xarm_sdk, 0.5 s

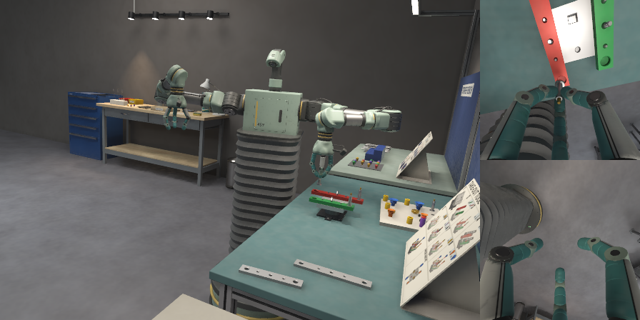R 284 -422 270, 0 0 -100, 1 -100 0, 63, tips 0 -39 147, 34 20 147, -34 20 147. L 349 272 143, 0 1 -100, 100 3 0, 7, tips 0 10 146, 10 -6 146, -10 -7 146. Base. Camera 1835 252 513, -95 -21 -23, -24 97 7
right.set_servo_cartesian([283.9, -421.6, 269.8, -179.9, 0.1, 0.6])
right.set_gripper_position(375)
right.move_thumb(0.0, -38.9, 146.8)
right.move_index(34.5, 20.2, 147.1)
right.move_middle(-33.9, 19.7, 146.9)
left.set_servo_cartesian([349.3, 271.9, 142.9, -179.9, -0.5, 91.8])
left.set_gripper_position(40)
left.move_thumb(0.0, 10.0, 145.6)
left.move_index(10.2, -6.1, 145.9)
left.move_middle(-10.1, -6.5, 145.6)
base.move(0.0, 0.0, 0.0)

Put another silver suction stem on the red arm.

right.set_servo_cartesian([283.3, -421.0, 269.7, -180.0, 0.1, 0.6])
right.set_gripper_position(372)
right.move_thumb(0.0, -39.6, 146.6)
right.move_index(34.2, 20.1, 147.1)
right.move_middle(-33.6, 19.4, 146.8)
left.set_servo_cartesian([350.3, 263.9, 128.0, -180.1, -0.1, 91.8])
left.set_gripper_position(0)
left.move_thumb(0.0, 1.0, 140.7)
left.move_index(-1.8, 0.1, 138.9)
left.move_middle(2.3, 0.4, 138.4)
base.move(-0.1, 0.3, 0.0)
